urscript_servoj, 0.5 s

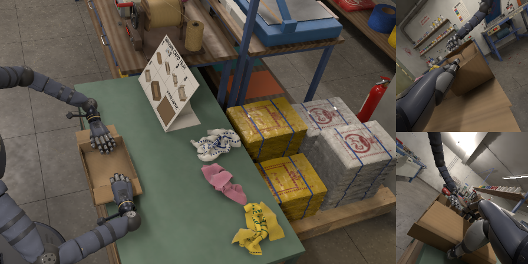R joints 31 43 -41 77 132 -69 -94, 495 -148 910, 1 66 -75, 2 75 66, 76, tips 15 -9 124, 21 82 125, 4 82 125, -12 81 122, -27 83 109. L joints 41 46 -68 76 139 -52 -95, 485 133 833, -2 -51 -86, -14 85 -51, 26, tips 51 -106 73, 26 -141 100, 4 -154 102, -18 -145 98, -41 -121 87. Torso joints 750. Base. Camera 313 -1116 2270, 33 62 -72, 93 -36 11
servoj([0.5419, 0.7433, -0.7204, 1.3417, 2.3054, -1.2039, -1.6377]) # right
rq_move(54) # right
set_thumb([0.015, -0.009, 0.124]) # right
set_index([0.021, 0.082, 0.125]) # right
set_middle([0.004, 0.082, 0.125]) # right
set_ring([-0.012, 0.081, 0.122]) # right
set_little([-0.027, 0.083, 0.109]) # right
servoj([0.7102, 0.8003, -1.1823, 1.3319, 2.4260, -0.9024, -1.6620]) # left
rq_move(186) # left
set_thumb([0.051, -0.106, 0.073]) # left
set_index([0.026, -0.141, 0.100]) # left
set_middle([0.004, -0.154, 0.102]) # left
set_ring([-0.018, -0.145, 0.098]) # left
set_little([-0.041, -0.121, 0.087]) # left
set_torso([0.750])
set_base([0.000, 0.000, 0.0000])

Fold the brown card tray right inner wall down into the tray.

servoj([0.6885, 0.7943, -0.9018, 1.4873, 2.0308, -1.0738, -1.3604]) # right
rq_move(255) # right
set_thumb([0.018, 0.047, 0.118]) # right
set_index([0.020, 0.054, 0.120]) # right
set_middle([0.004, 0.067, 0.122]) # right
set_ring([-0.012, 0.071, 0.120]) # right
set_little([-0.027, 0.075, 0.109]) # right
servoj([0.6996, 0.7845, -1.1823, 1.2979, 2.4296, -0.9133, -1.6816]) # left
rq_move(182) # left
set_thumb([0.050, -0.105, 0.076]) # left
set_index([0.026, -0.143, 0.097]) # left
set_little([-0.040, -0.122, 0.086]) # left
set_base([0.000, 0.000, -0.0007])
